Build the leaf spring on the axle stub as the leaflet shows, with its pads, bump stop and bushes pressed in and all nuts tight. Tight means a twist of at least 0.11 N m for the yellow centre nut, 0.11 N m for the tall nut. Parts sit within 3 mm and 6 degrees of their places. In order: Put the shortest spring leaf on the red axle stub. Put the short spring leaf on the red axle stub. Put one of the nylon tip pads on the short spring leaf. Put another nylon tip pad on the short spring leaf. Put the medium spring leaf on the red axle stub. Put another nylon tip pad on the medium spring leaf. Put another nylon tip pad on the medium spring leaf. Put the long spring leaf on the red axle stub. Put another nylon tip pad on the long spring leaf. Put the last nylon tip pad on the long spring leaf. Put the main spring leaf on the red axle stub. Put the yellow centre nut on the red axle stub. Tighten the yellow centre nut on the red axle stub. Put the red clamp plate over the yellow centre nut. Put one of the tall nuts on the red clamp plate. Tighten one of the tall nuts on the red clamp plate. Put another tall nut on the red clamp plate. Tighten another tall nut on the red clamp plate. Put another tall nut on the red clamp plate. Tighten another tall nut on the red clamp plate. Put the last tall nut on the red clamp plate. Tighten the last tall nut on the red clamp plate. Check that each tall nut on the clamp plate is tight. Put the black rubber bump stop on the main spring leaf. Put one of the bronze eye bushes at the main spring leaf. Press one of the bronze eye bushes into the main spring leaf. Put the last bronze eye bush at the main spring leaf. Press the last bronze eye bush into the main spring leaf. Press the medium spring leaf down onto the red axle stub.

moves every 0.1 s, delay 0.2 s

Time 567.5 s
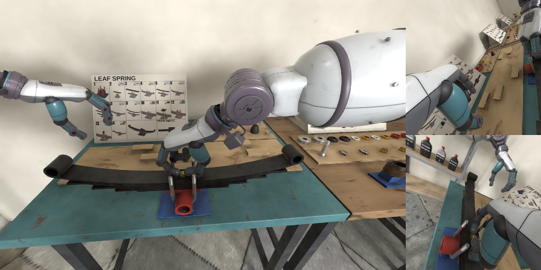C531 R482573325493600502405493530002t521542633i533572635m509556579e623504298 L412555356519597518431526432057t521481653i530403655m506404655e329522232 E496531

Ri499505500
Rt500499500i499503500
Rm500500501
R500500500500499500500
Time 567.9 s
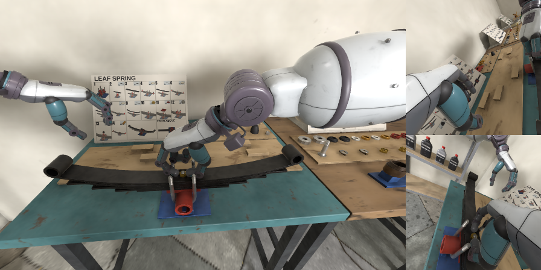C531 R482574325493600502405493530006t521539633i532576635m509555580e623504298 L412555356519597518431526432057t521481653i530403655m506404655e329522232 E496531

R500500501500492500500
R499500501500485500500i500499500m500501501
R499501501500482500500e498515507
R500501501500481500500m500501500
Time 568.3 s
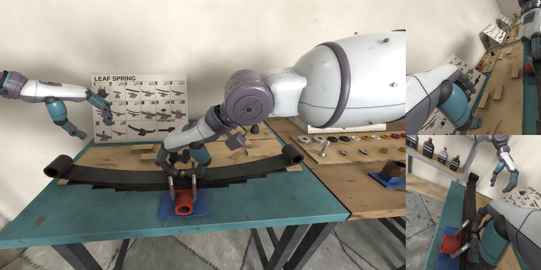C531 R482574325493600502404493526007t521539633i532577635m509555581e623505299 L412555356519596518431526432057t521481653i530403655m506404655e329522232 E496531

R500500500499481500500m500500499
R500500500499481500500
R499500500499481499500t501500500m500499502e490515512
R499501500500481499500t502500500i498501500m500499506
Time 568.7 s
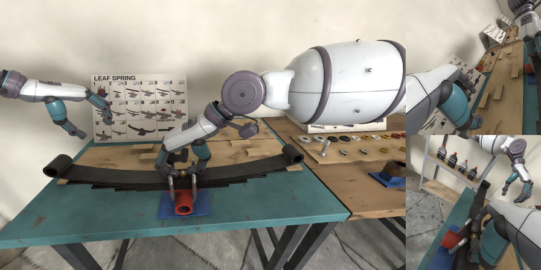C531 R482573325493600500400493499007t521539633i532576635m509556581e622512302 L412554356519597518431526432057t521481653i530403655m506404655e329522232 E496531

R498500500500481500500t502501500i497501500m500499509
R499501500499482500500t502501500i496501500e487512512
R499500501499489500500m500500505
hold
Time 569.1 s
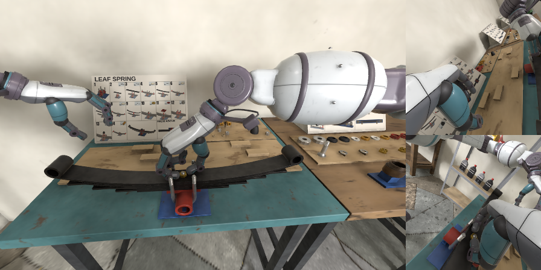C531 R482574325493600498404493471006t523539633i530577635m509555587e618520307 L412555356519597518431526432057t521481653i530403655m506404655e329522232 E496531

Ri499500500
R500500499500500499500t500501500
hold
Rt500500501i500498500m500500501
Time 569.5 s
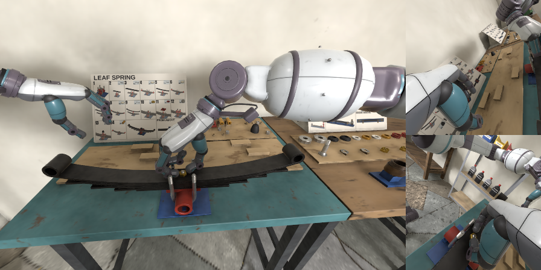C531 R482573324493600497408492462006t524539633i527577635m509555591e616520308 L412554356519596518431526432057t521481653i530403655m506404655e329522232 E496531

Ri500495500
hold
Ri500495500
Rt500504498i500497498
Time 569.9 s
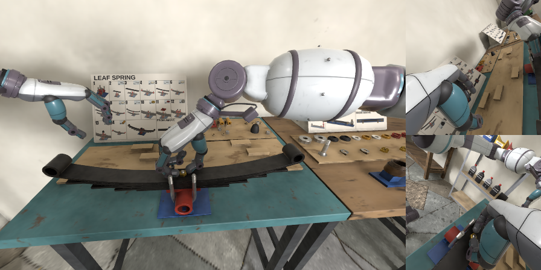C531 R482573324494600497408493462005t524539634i527575635m509555592e616520308 L412554356519597518431526432057t521481653i530403655m506404655e329522232 E496531

Rm500500498
Rt500506498i500497498
Rm500500497
R500500500500501500500i501496499
R500501500500508500500t501504499m500500497
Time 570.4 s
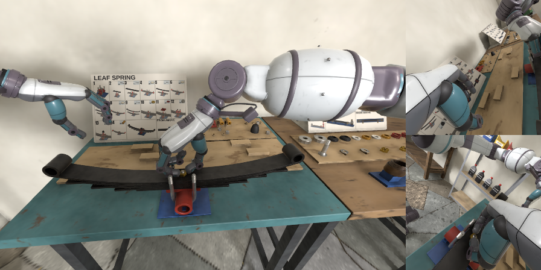C531 R482573324494600497408493462004t524540633i527574635m509555591e616520308 L412554356519597518431526432057t521481653i530403655m506404655e329522232 E496531

R500501500500515500500
R501501500500518500500m500500498
R501501500500519500500e511483488
R501501500500519500500
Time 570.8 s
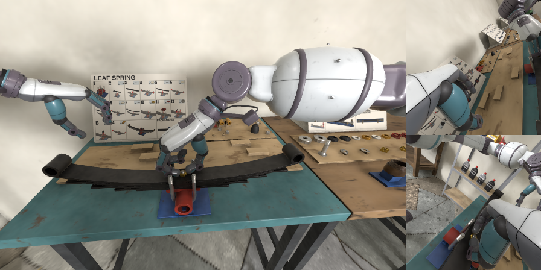C531 R482573324494600498403493476003t524540633i527573636m509555588e618518307 L412554356519596518431526432057t521481653i530403655m506404655e329522232 E496531

R501501500501519501500
R501501500501519501500i500496498m500500501e507479488
R501501500500519500500
R501501500500519500500e503486492
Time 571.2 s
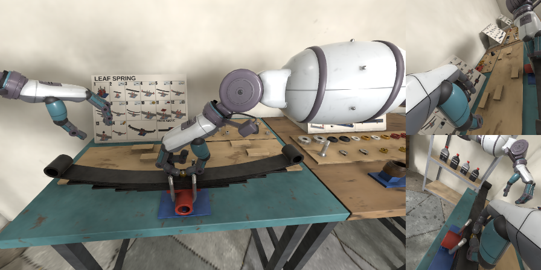C531 R482573325493600500400493503003t524540633i527573635m509555587e621512302 L412555356519596518431526432057t521481653i530403655m506404655e329522232 E496531

R501501500500518500500t501505498e504496495
R501501500501512500500i501495499m500500499
hold
Rt501506497i501494497
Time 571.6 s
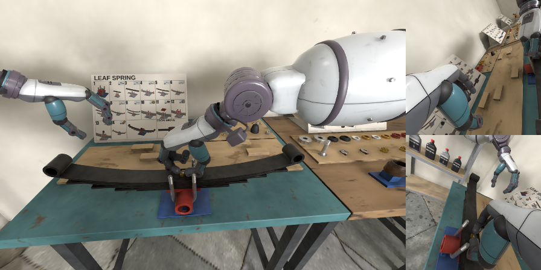C531 R482573325493600501404493529002t524541633i527573635m509555588e623505299 L412554356519596518431526432057t521481653i530403655m506404655e329522232 E496531

Rt501507497i501493496m500500499
Rt501505498i501495497
Rt500502499i500498499
Rt500499500i500500501m500500501
Ri500501500
Rt500498500
Rt500498500i500502500
R500500500t500498500i500503500
Rt500499500
R500500500500499500500i500501500
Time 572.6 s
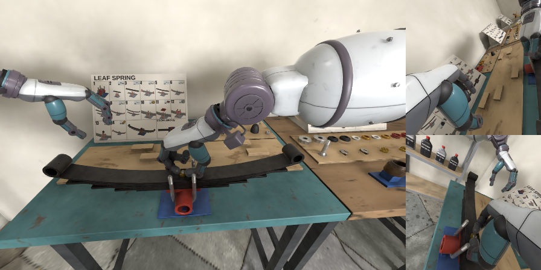C531 R483573325493600502405493530004t524540633i527574635m509555587e623505298 L412554356519597518431526432057t521481653i530403655m506404655e329522232 E496531

R500500500500492500500
R499500500500485500500
R499500500499482500500
R499500500499481500500t500501500i499501500m500500501
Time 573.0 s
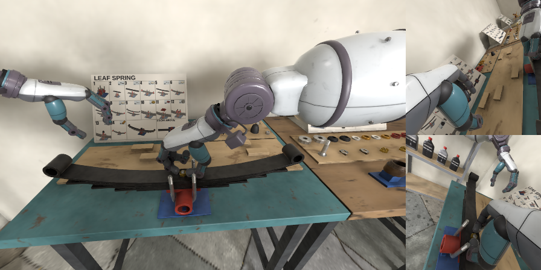C531 R483573325493600502404493526006t524538633i527576636m509555587e623506299 L412554356519596518431526432057t521481653i530403655m506404655e329522232 E496531

R500500500499481500500m500500502
R500501500500481500500i500501500m500500503e493517510
R499501501500481500500m500500504
R498501501500481500500
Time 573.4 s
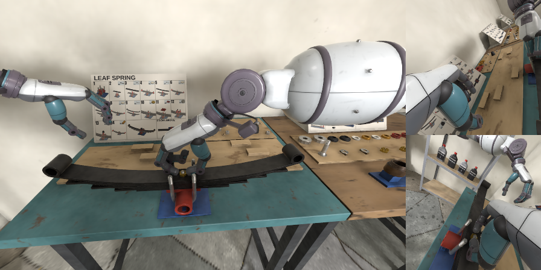C531 R482573324493600500400493499006t524539633i526577636m509555588e622514302 L412554356519597518431526432057t521481653i530403655m506404655e329522232 E496531

R499501500499481500500e488515512
R500500500499482500500
R500500500499489499500
R499500500500496499500
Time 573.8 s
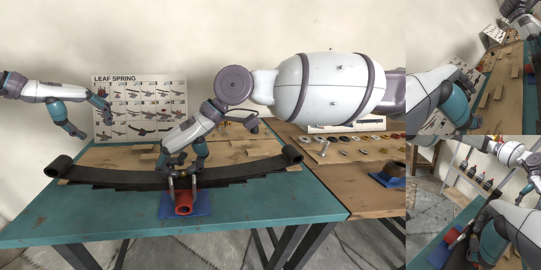C531 R482573324493600498404493472006t524539633i527577636m509555592e618521307 L412554356519597518431526432057t521481653i530403655m506404655e329522232 E496531

hold
R500500500
Ri500498500m500500501
Ri500495500
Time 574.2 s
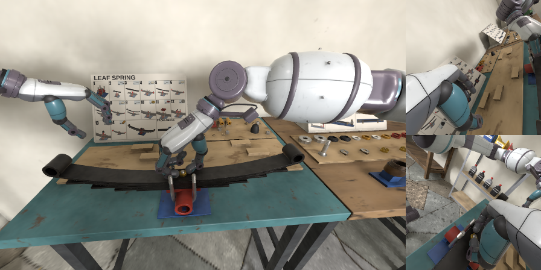C531 R482573324494600497408493462006t524539633i527577636m509555592e616522309 L412554356519597518431526432057t521481653i530403655m506404655e329522232 E496531

Ri500495500
Ri500495500
Rt501503499i501497498
Rt501509496i501492495m500500497
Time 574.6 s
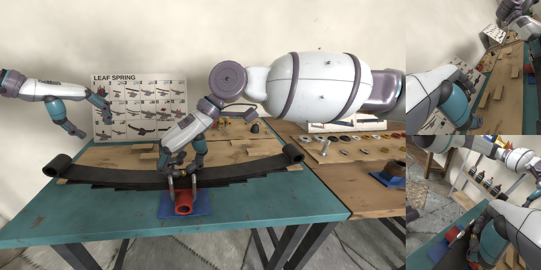C531 R482573324494600497408493462004t524539633i527574636m509555593e616522309 L412554356519597518431526432057t521481653i530403655m506404655e329522232 E496531

Rt502513494i503489493m500499496
Rt501509497i502492496
Rt501507497m500500496
Rt500509497i501490495m500500496
R500500499500501500500t500508497i501491495m500500496
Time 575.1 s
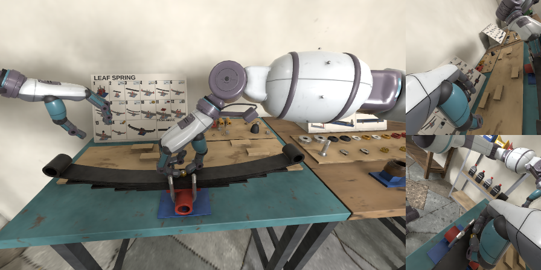C531 R482573324494600497408493462003t525540633i528574636m509554589e616522309 L412554356519597518431526432057t521481653i530403655m506404655e329522232 E496531

R501500500500508500500t500507497i501492495m500500496
R501501500500515500500t501507497m500500496e511488490
R501501500500518500500m500500496
R501500500500519500500t502509497i502490495m500500496
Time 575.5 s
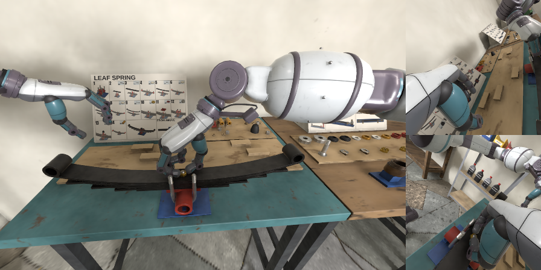C531 R482573324494600497406493466003t524541633i527574636m509554584e617521308 L412554356519597518431526432057t521481653i530403655m506404655e329522232 E496531

R501501500500520501500t502511496i502489494m500501497e510483488
R501501500500520501500t503513495i502487493
R501501500501519500500t504514494i503486492m500501499
R501501500501519500500t505516492i503484491
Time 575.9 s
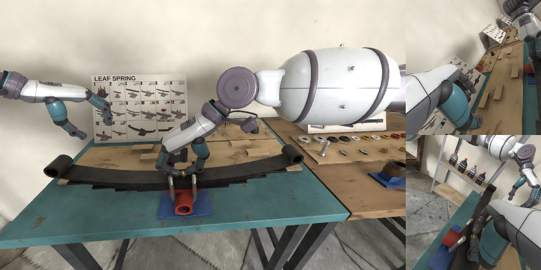C531 R482574325493600499400493493003t522540633i527574636m509554579e621516304 L412555356519597518431526432057t521481653i530403655m506404655e329522232 E496531

R501501500500519500500t505517492e503478490
R501501500500518501500
R501501499500512500500t505517492
hold
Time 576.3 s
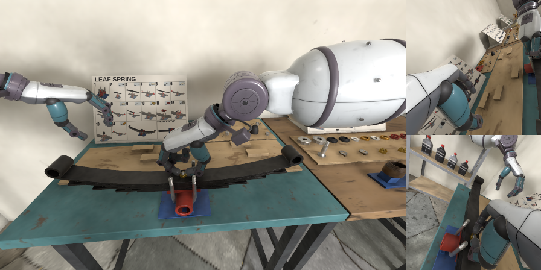C531 R482574325493600501402493520003t522541633i527573635m509555579e623507300 L412555356519596518431526432057t521481653i530403655m506404655e329522232 E496531

hold
hold
Rt503509496i501492496
Rt499500500i500499500
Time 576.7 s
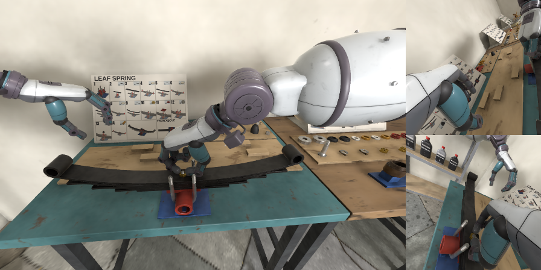C531 R483573325493600502405493530002t521541633i527573635m509555579e623504298 L412555356519596518431526432057t521481653i530403655m506404655e329522232 E496531

Rt500499500i500501500
hold
Rt501498500i500502500
Rt500498500
Ri500502500
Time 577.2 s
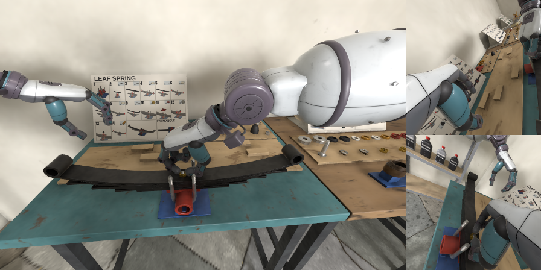C531 R483573325493600502405493530003t521540633i527574635m509555579e623504298 L412554356519597518431526432057t521481653i530403655m506404655e329522232 E496531

hold
R500500500500496500500m500500501
R499500500500488500500t501500500i499501500m500499507
R499501501500483500500t502500500m500498509e499513506
R500500501500481500500m500497506
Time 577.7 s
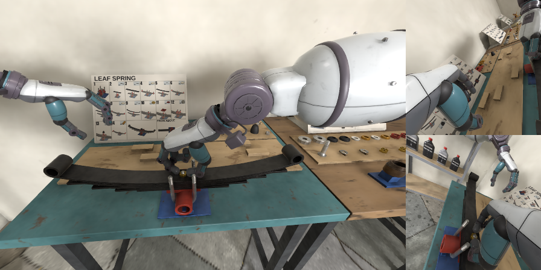C531 R483573325493600501404493526006t521539633i527576635m509555579e623505299 L412554356519596518431526432057t521481653i530403655m506404655e329522232 E496531

R500500501500481500500t502501500m500499505
R499500500500481500500m500500505
R499500500499481500500m500502503e492517511
R499500500499481500500m500502502
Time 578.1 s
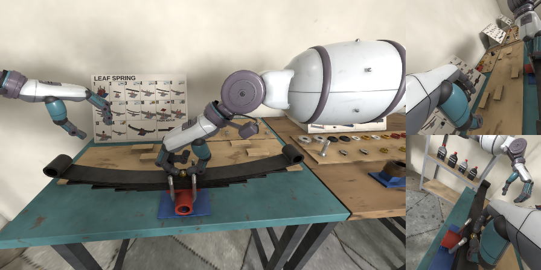C531 R482573325493600500400493499005t523539633i526577635m509553588e622511301 L412554356519597518431526432057t521481653i530403655m506404655e329522232 E496531

R499500501499481500500m500501502
R499500500500481500500
R498500500500485500500e488508510
hold
